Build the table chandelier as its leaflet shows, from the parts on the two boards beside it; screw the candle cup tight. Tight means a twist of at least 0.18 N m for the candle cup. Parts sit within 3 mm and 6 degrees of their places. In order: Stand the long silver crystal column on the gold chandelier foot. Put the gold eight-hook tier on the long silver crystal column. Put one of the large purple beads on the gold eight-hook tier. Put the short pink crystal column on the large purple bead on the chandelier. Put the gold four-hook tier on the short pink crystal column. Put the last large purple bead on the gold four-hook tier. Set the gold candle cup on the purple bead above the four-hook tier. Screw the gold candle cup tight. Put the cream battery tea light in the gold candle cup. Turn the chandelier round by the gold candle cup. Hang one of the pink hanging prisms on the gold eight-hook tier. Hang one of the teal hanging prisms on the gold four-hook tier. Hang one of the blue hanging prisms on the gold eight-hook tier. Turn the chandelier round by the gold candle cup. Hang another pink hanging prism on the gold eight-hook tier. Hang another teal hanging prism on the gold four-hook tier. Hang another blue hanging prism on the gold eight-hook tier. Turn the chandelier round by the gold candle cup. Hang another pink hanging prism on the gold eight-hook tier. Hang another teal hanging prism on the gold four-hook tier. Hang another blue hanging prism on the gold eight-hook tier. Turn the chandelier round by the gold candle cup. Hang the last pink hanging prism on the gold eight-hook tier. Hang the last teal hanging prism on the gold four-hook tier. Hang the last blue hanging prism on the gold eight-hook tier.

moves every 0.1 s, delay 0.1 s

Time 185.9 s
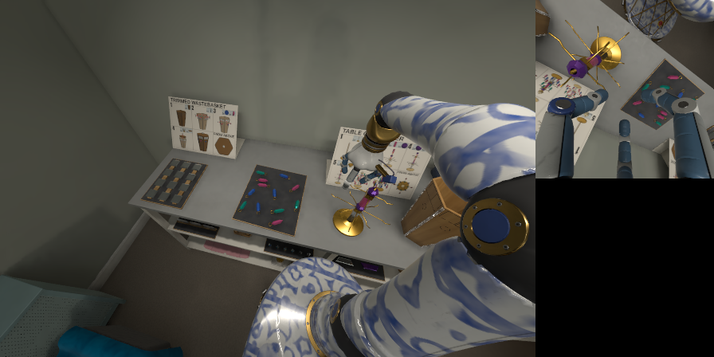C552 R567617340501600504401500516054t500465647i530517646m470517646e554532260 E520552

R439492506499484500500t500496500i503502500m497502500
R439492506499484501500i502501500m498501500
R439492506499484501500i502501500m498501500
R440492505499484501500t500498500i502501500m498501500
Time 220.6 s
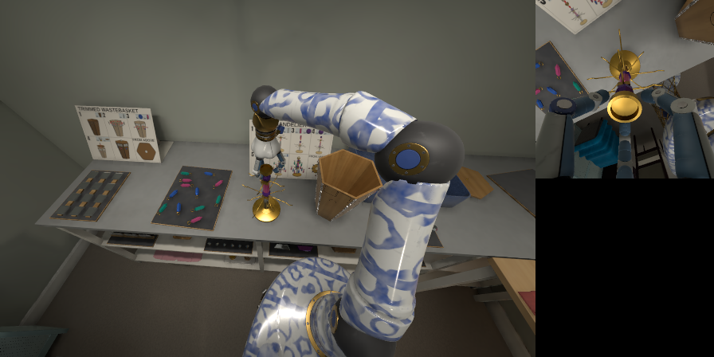C552 R500622354500600500548500412049t500468646i529517647m472517647e554546295 E520552

Rt500502499i497498499m503498499
Rt500506498i493495497m507495497
Rt500510497i488493495m512493495
R500500500500508500500t500511496i487492494m513492494
R500499500500519500500i487493495m512493495
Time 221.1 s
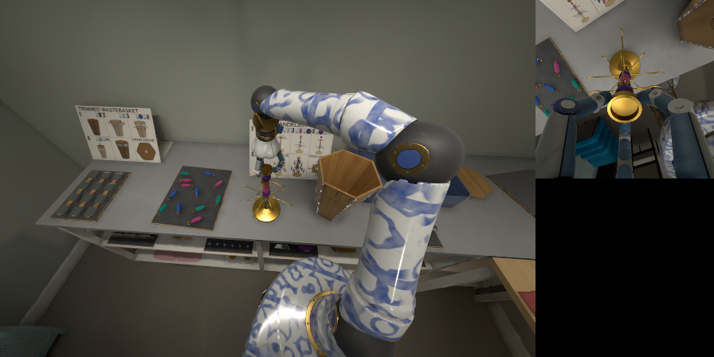C552 R500622354500600500550500414043t500471646i526515646m475515646e554547295 E520552

R500499500500533500500
R500500500500544500500
R500500500500550499500
R500499500499552499500
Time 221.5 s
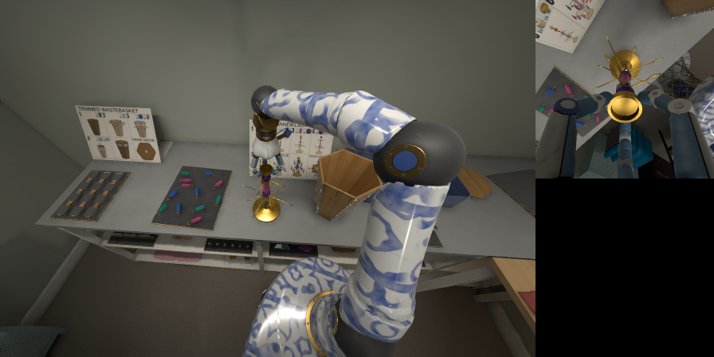C552 R500622354499600500506500400042t500472646i526515646m476515646e552545293 E520552

R500499500500552500500
R500500500500552500500
R500500500500552500500
R500500500499552500500
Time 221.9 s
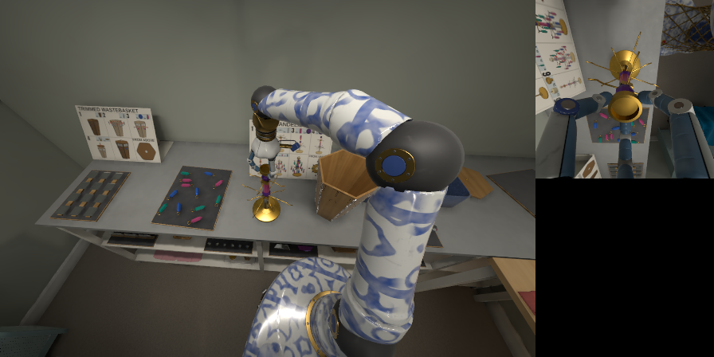C552 R500622354499600500433500425042t500472646i526515646m476515646e547543290 E520552

R500499500499552500500
R500499500499552500500
R500500500500552500500m510491496
R500500500500552500500
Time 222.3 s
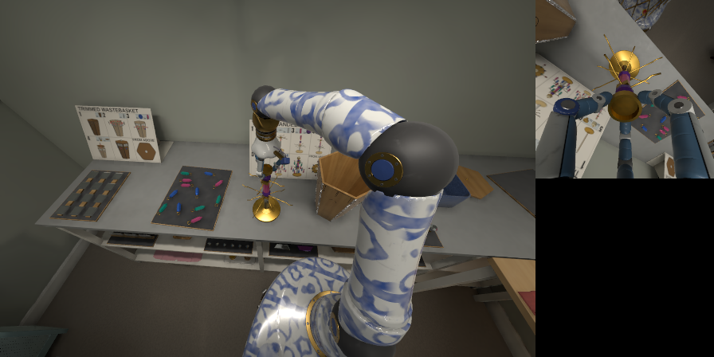C552 R500622354499600500400499495042t500472646i526515646m476515646e544542288 E520552

R500499500499552500500
R500500500499552500500
R500500500500552500500
R500499500500552500500
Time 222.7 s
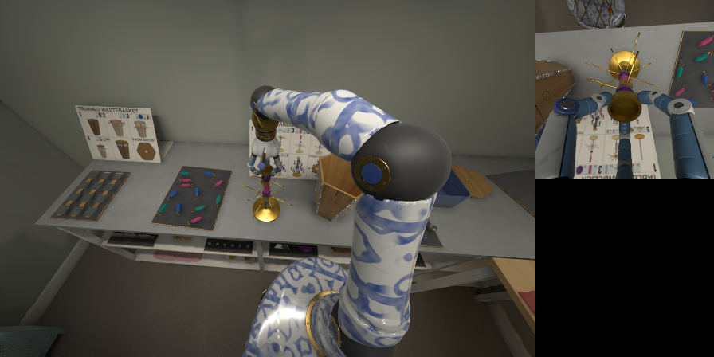C552 R500622354500600500426500567042t500472646i525515646m475514646e540541286 E520552

R500500500500553500500
R501500500500552500500
R501499500500552501500
R500499500500552501500
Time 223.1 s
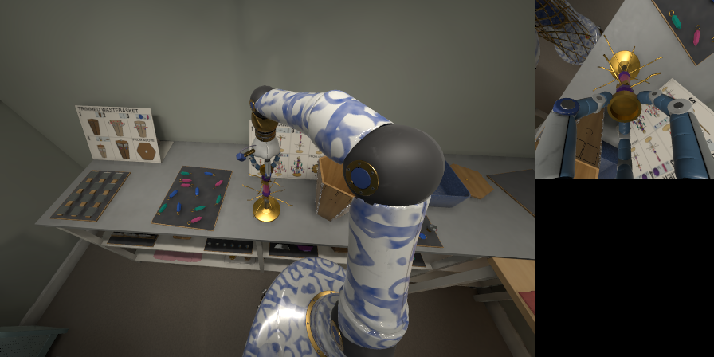C552 R500622354500600500496500600041t500472646i525515646m475514646e538541285 E520552

R500500500500552500500
R500500500500552500500
R500499500500552500500
R500499500500552500500
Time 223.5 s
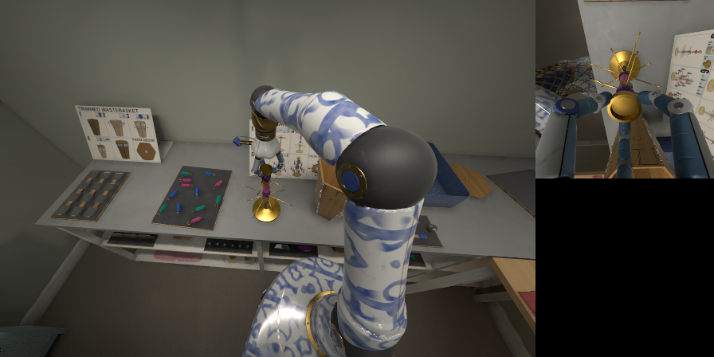C552 R500622354500600499568500573041t500472646i525515646m475514646e535541284 E520552

R500500500501552500500i488492494m511493496
R500499500501552500500
R500499500500552500500
R500500500500552500500
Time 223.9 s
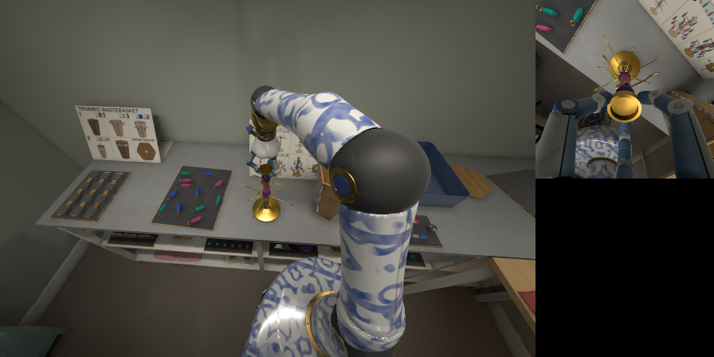C552 R500622354500600500600500503041t500472646i525514646m475514646e533541282 E520552

R500499500500552500500
R500499500500552500500t500508497i489493495m510493496
R500499500500539499500t500504499i495497498m504497498
R500499500500521499500t500499500i500501500m499500500
